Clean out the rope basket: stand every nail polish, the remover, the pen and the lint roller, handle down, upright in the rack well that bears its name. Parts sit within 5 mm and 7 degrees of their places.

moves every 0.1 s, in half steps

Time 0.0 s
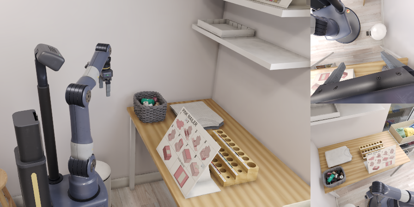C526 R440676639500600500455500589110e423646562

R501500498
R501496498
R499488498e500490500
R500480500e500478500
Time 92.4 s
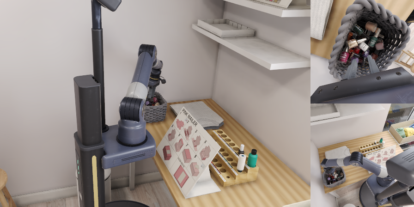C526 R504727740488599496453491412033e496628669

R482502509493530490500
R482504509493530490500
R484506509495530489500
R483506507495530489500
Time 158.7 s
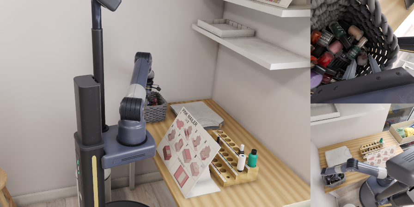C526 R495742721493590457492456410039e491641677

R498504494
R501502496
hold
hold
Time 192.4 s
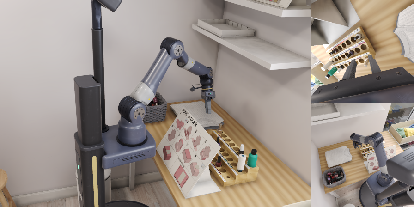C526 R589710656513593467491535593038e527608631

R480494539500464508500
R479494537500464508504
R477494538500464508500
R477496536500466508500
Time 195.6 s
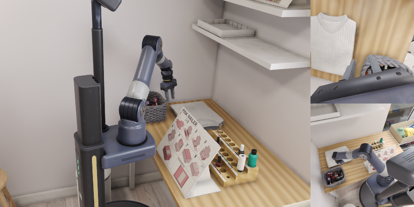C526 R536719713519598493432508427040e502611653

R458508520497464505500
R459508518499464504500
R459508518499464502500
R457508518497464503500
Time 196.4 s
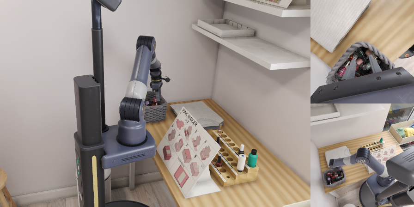C526 R518722722517599498478502403040e494613657

R458510514499466502500
R462514511499468502500
R471524506499476502500
R482532503500486500500
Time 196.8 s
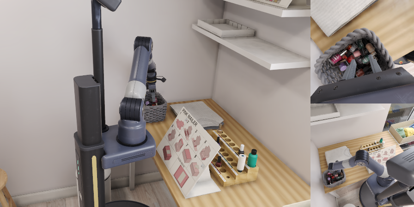C526 R509727725515599501505500400040e491615660

R492538500500494500500
R498536499
R499528498
R499516498
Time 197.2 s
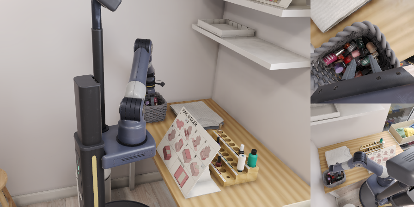C526 R508734725515599501507500400040e491619663

R499506498
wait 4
R501498498
hold
hold
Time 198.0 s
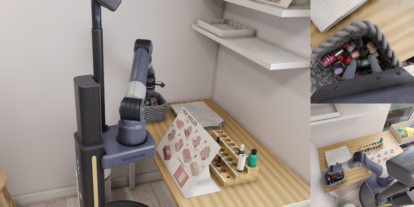C526 R508735725515599501507500400040e491619663

hold
R501500498500498500503
R501502498499498498500
R501506498499498496495
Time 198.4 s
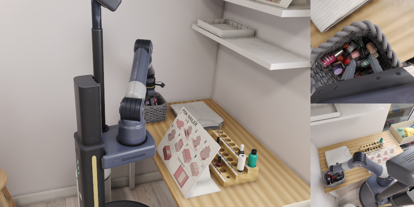C526 R508736725516599501508499400043e491619664

R501508498498498494500
R501508498498498492500
R501508498498498492495
R502510499498498494500
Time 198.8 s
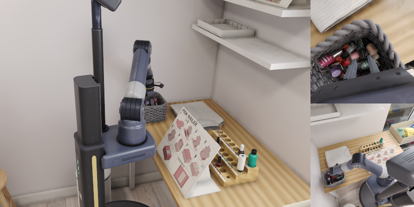C526 R508738725521598499510497401033e489621665

R502510499498498494500
R501510498498498492500
R501508498498498492500
R502508499496498495497
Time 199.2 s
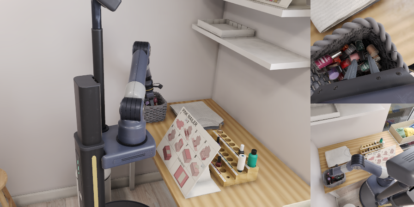C526 R509740725526597498511495401030e488623667

R502510499496498495500
R501510498498498494500
R501510498498498494500
R501510498498498494500
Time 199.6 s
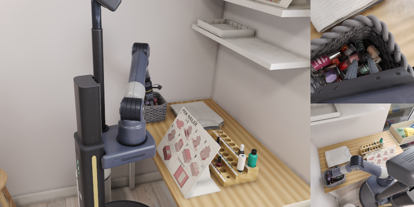C526 R509743725529596496512492401030e487625669

R501510498498498494500
R501510498498498494503
R501510498499498496500
R503508497499498496496
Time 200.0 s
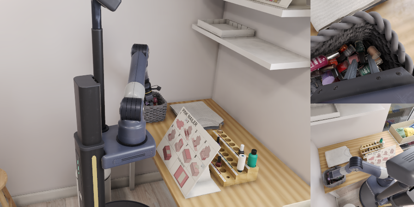C526 R510745725533594496514491401033e486628670

R503508497
R504510499
R506510498
R504508499
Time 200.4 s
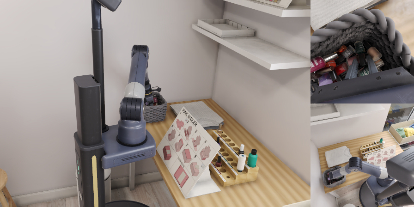C526 R510748725534594495514490401029e486629671

R503508497
R503508497
R503506497
R503506497
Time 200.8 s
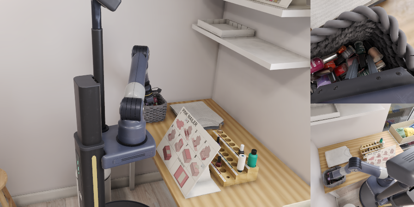C526 R511749725534594496514490401029e487630672

hold
R499498498
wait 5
R501498498500500500493
hold
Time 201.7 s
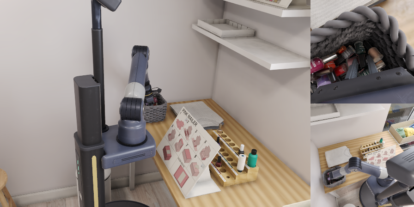C526 R511749725534594495514490401024e487630672

hold
R499498498500500500493
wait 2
R499500498500500500493
hold
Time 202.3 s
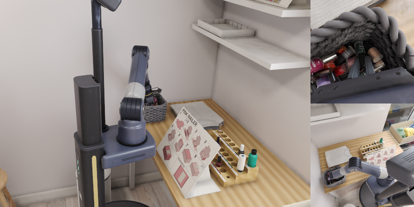C526 R511749725534594495514490401018e487630672

hold
R499496498
R498492499
R498486499
R496478499
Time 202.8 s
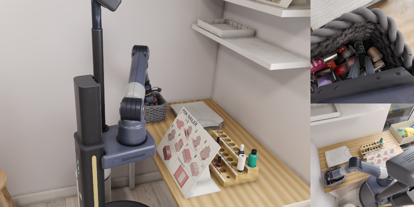C526 R511748725534594495514490401018e487629671

R494464500
R493448498
R493436498
R494428500
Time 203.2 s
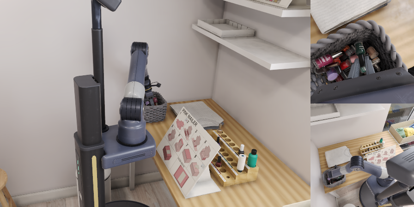C526 R509739725534594495514490401018e485623667

R496424501
R500424500
R510430499503504495500
R524438497506510492500
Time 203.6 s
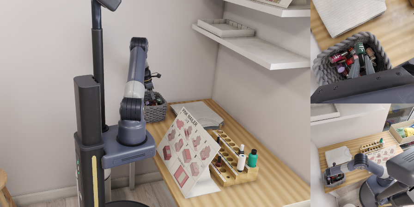C526 R509722726535594496513491401018e485615661

R542448494507514490500
R558456492511518487500
R570460489514522484500
R578464488515526481500
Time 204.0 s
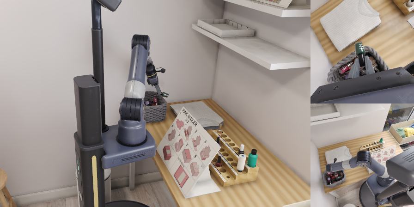C526 R521712724543590498499498400018e488611656

R582464487515526479500
R583464485517524479500
R582462481519524480500
R581462479519524480500
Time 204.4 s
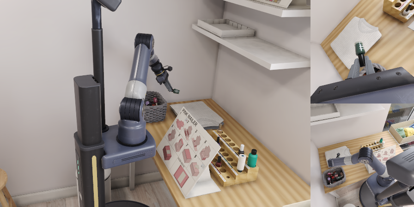C526 R539704721556583499480513403018e493608652

R579460478519524480500
R577458478519524480500
R578456474519522480500
R579456469521522477500
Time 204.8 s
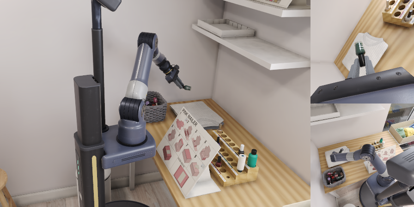C526 R557695717567574500466530411018e497606648

R574454468521522479500
R572452469521520479500
R571452465523518479500
R570452461523518479500
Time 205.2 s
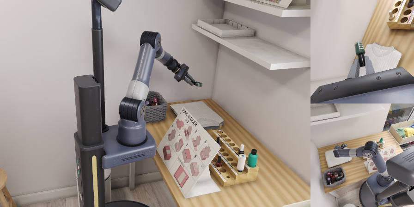C526 R573685710578562500460550423018e501603643

R568450460523518479500
R568448460523518479500
R565446459525518478500
R564446455524516476500
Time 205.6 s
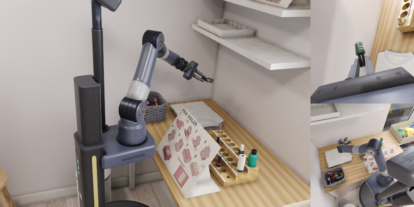C526 R588674702587550499460569440018e504601638

R560446454524514476500
R559444450527514478500
R558442448527512478500
R556440447527510478500
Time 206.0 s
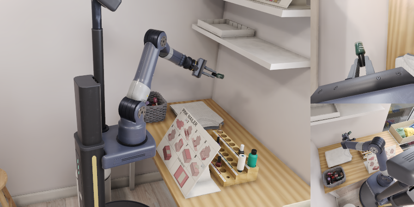C526 R602662691594534498468585459018e506598632

R551442446527510478500
R547440445525508478500
R540446449523506479500
R533454455520504482500
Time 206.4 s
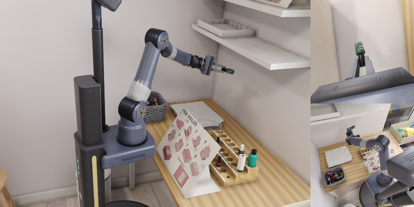C526 R612650680598519498480596479018e508596626

R522468469513504488500
R511482480509502493500
R504490491
hold
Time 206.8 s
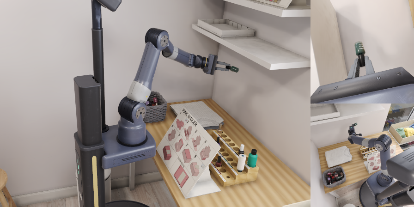C526 R616646676599514497486598486018e508595623

hold
hold
R502502491504502499504
R508506483508504500500
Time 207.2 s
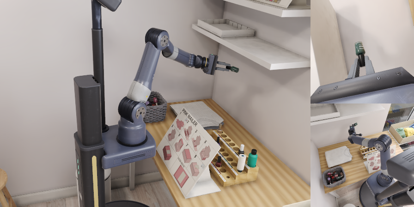C526 R616646675599514497486598488018e508595623

R513514471515508502500
R518520460522510504500
R521526448526512505500
R520530440531514506500
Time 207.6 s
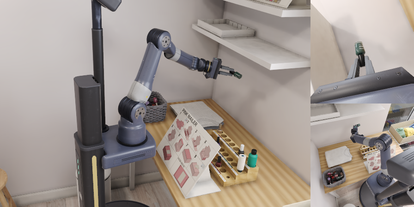C526 R620651666598518492483598506018e510596622

R520530438533516505500
R520528438533518505500
R516530439532518503500
R514530440532518503500
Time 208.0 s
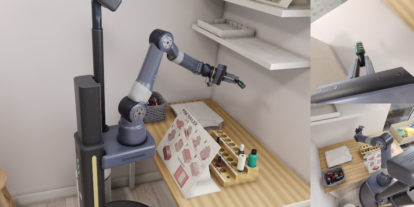C526 R625658653596524484482593533018e513596619

R512528440532518501500
R512528440532518501500
R512530440530518502500
R510532441530520502500
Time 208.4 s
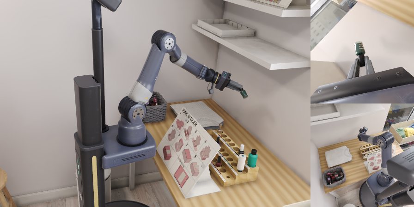C526 R628665640593530477487582556018e516596617

R508534440530520502500
R505536438529520500500
R503538439529522500500
R504540441529522500500
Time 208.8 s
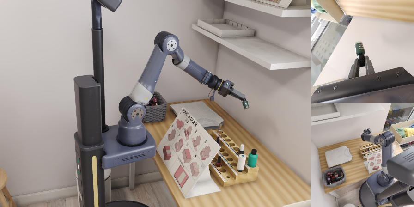C526 R629673627588536470498567574018e519597615

R501542439529522500500
R497544438527524501500
R495546439527524501500
R493548440527524501500
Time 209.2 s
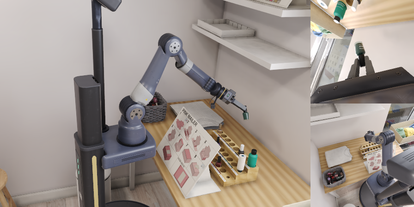C526 R629684614582544464512549586018e524599612

R491548438527526499500
R489548439527526499500
R485550440527526499500
R484550442525526499500
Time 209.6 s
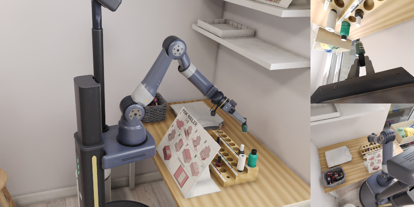C526 R627695601575551458530531590018e528601609

R482550443525528499500
R480550443525528499500
R478548444524528497500
R476546444522528496500
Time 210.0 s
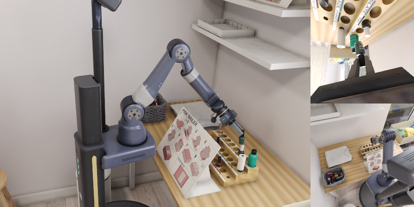C526 R622706588566558453549514586018e533603606

R474544451520528496500
R473544458518526497500
R477544465516520498500
R484544473512514499500
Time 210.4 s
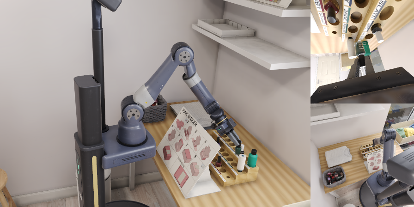C526 R618716580559563450564502577018e538606603

R489544484506510500500
R494542493502506499500
R498538499
R498532501
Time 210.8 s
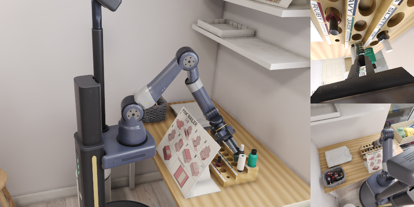C526 R617724578557564449567500574018e544612603

R498522501
R498512499
R499504498
hold
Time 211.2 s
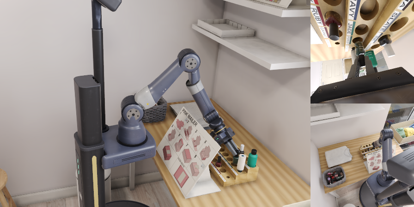C526 R617728578557564449567500575018e546614603

hold
hold
hold
R498498501
R496500501
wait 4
R498500501
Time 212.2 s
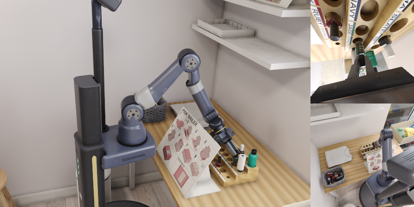C526 R616728578557564449567500575018e546614603

R498502499
R498506499
R498508499
R498510501
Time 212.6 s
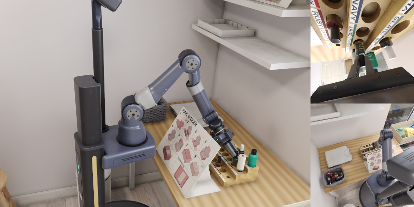C526 R616730578557564449567500575018e547615603

R498510501
R500510500
R499510498
R499510498
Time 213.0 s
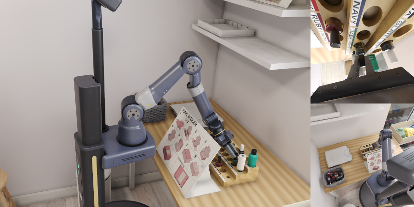C526 R616732578557564449567500575018e549617604

R498508499
R498508501
R498510501
R499510498
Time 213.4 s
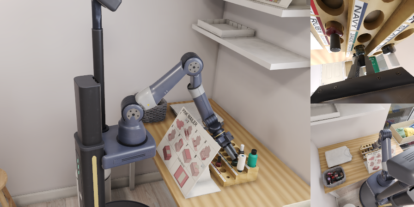C526 R616735578557564449567500575018e550619604

R499510498
R498510499
R498498499
hold
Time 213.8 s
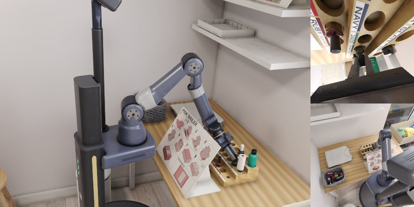C526 R616735578557564449567500575018e551619604

hold
hold
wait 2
R498500501500500500515
R498500501500500500510
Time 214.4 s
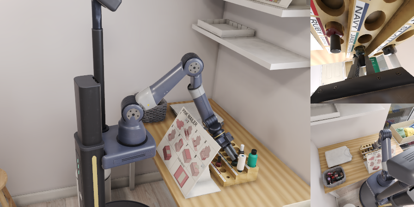C526 R616735578557564449567500575024e551619604

hold
hold
R500496500
R498494501
R494490502
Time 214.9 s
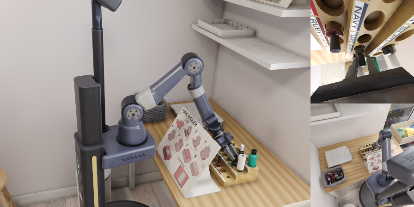C526 R616735578557564449567500575028e550619604

R493482504
R491472507
R490462507
R490454507
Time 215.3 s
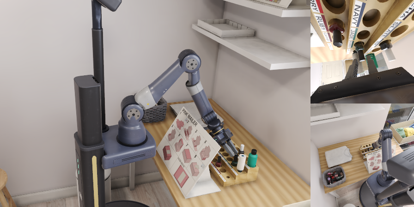C526 R614729580557564449567500575028e546614604

R490450507
R491452505
R492464502
R496478501
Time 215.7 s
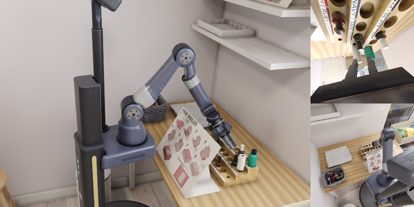C526 R613719581557564449567500575028e539608604

R498490501
hold
hold
R501498510502500499500
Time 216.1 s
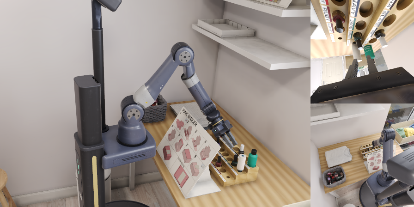C526 R612718581557564449567500575028e538607604

R503496524505502496505
R503492547509504493500
R502490566510506493500
R501488585512508492500
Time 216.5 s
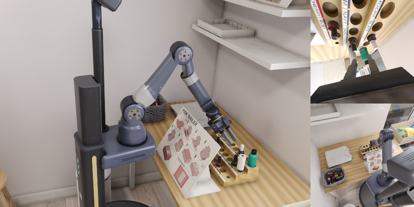C526 R613717591558565451569494573033e537607609

R498486596514510492500
R491486600517510493500
R487488599517508495500
R480492599517508495505
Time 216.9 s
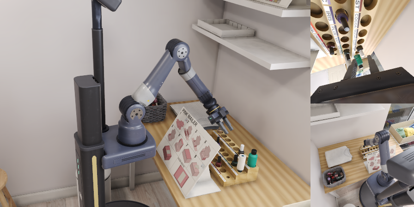C526 R612714613558567455573482566033e533606618

R475494596518508497503
R469494596516508499500
R464494593516506499500
R458496595517506501500
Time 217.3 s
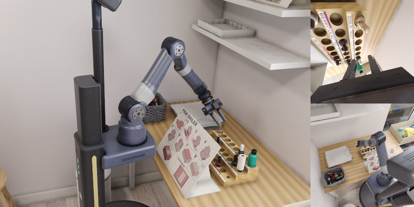C526 R605713634557572460576473559036e528606627

R455496592518506503503
R450496589516506504500
R446496586516506504500
R443496583516504506500
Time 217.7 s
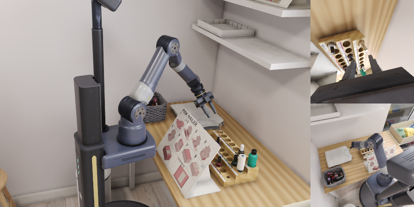C526 R594713655553578466580468551039e521606634

R442496581515504508503
R439498578513504509500
R435502577513504509500
R432502574513502509500
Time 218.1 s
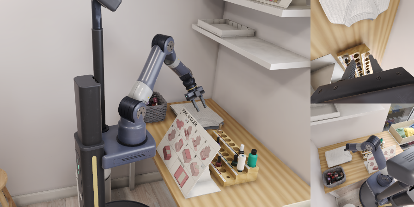C526 R581712673547584473583468546042e515606639

R429504570513502511503
R424504569512502513500
R424506568510502512500
R421508566510502512500
